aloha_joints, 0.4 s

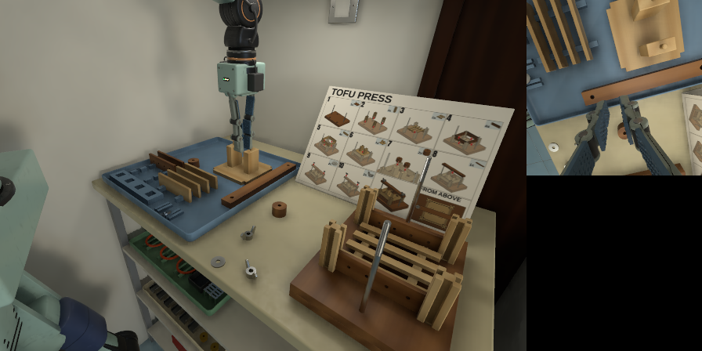R joints -34 32 -18 102 13 48 79, 496 173 156, 0 0 -100, 93 36 0, 19. Torso joints 404. Base. Camera 232 -384 382, 45 77 -46, 87 -49 2
[-0.596, 0.567, -0.315, 1.772, 0.231, 0.835, 1.377, 0.14, 0.404, 0.000, 0.000, 0.000]

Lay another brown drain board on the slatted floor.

[-0.786, 0.573, -0.291, 1.790, 0.222, 0.808, 1.582, 0.14, 0.404, 0.000, 0.000, 0.000]
